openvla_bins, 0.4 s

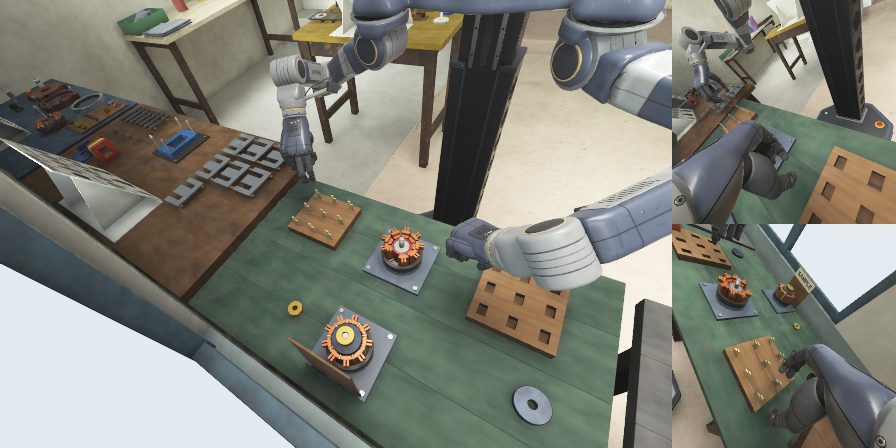R -67 -145 799, 17 62 77, -4 78 -62, 52, tips 15 14 124, 24 81 126, 6 81 125, -10 40 66, -21 39 59. L 269 66 581, 24 56 79, 42 68 -60, 9, tips 15 -30 124, 15 -64 125, 6 -43 74, -10 -40 66, -21 -39 59. Base. Camera 1441, -17 -62 -77

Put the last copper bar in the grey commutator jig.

128 128 128 128 128 128 137 128 128 128 128 128 128 128 128 128 128 128 128 128 128 128 160 130 121 136 160 175 24 128 128 128 128 128 128 128 128 128 128 128 128 128 128 128 128 128 128
